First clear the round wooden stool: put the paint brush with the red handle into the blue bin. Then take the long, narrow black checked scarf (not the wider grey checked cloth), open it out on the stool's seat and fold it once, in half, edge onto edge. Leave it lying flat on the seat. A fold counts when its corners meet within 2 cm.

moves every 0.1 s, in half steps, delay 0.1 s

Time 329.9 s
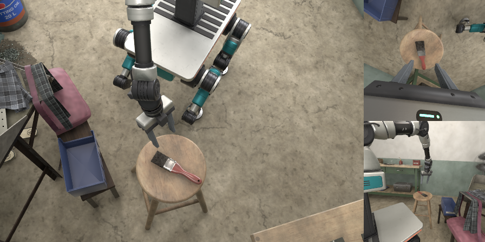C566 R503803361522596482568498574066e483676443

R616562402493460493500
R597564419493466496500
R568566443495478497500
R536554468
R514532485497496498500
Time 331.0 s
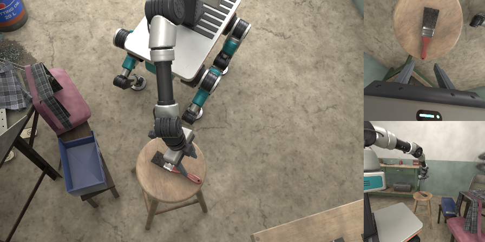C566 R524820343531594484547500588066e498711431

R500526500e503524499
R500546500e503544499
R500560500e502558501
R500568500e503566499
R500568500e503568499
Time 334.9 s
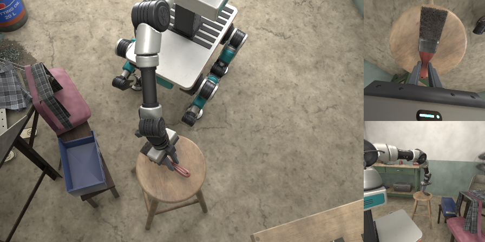C566 R508837348529593478556502583023e485721436

R357440499485548491500
R348460499485552493500
R341476499482556496500
R338488500479558499500
R336500500481558500500
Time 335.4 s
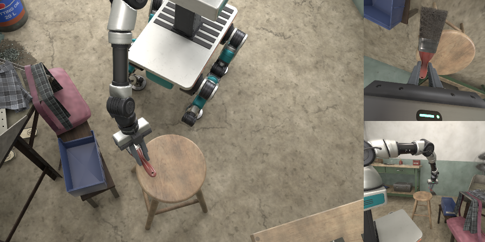C566 R478825347523588458583505556023e468709447

R337506501481556500500
R336510503481554500500
R336510503481554500500
R334510504481554500500
R343508504483552501500
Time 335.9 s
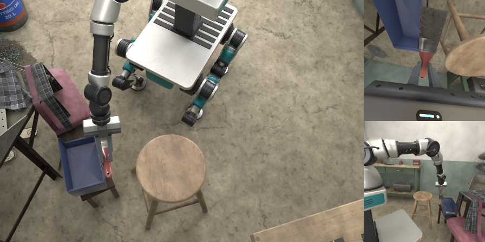C566 R443826348502580441598510516023e458712455

R360510506485546502500
R396506505487536502500
R440504503
hold
hold
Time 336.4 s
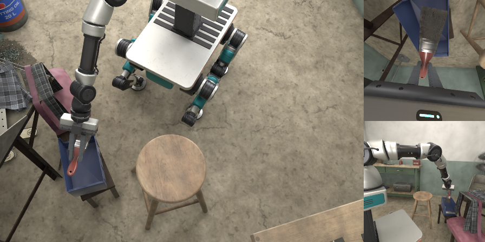C566 R416828349482574435598510485023e454718457

hold
hold
R497520498499496502500
R492542498497494501500
R491568499497494501500
R494582501
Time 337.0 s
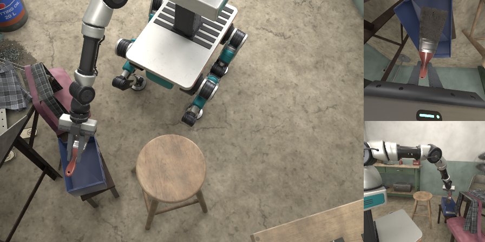C566 R414831348482573434598511485023e453722458

R500592500
R500596500
R500596500
R501594498
R500586500
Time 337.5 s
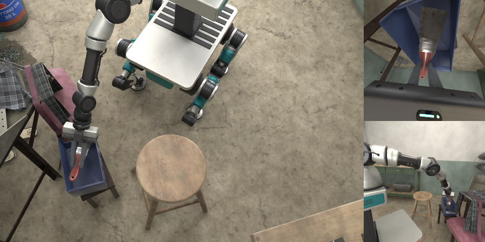C566 R414850348483573433599511487023e454743458

R500574500
R499554502
R500538500500500500512
R499520502
hold
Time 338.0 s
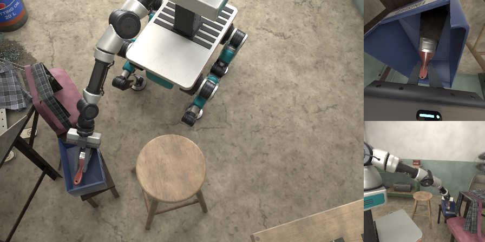C566 R414864348483573433599511487034e462762458

hold
hold
hold
R498468499
R500434500
R499398506500502500500
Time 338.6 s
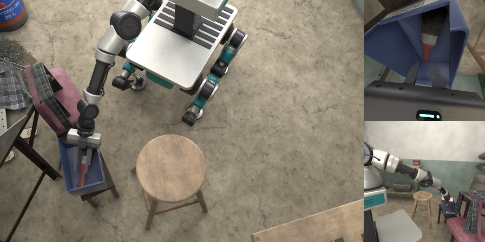C566 R414863348483573433599511487035e462762458

R504388521501506498510
R514404558506518494500
R521432600510530492514
R526458631513540489500
R522472645513544489506e514364504
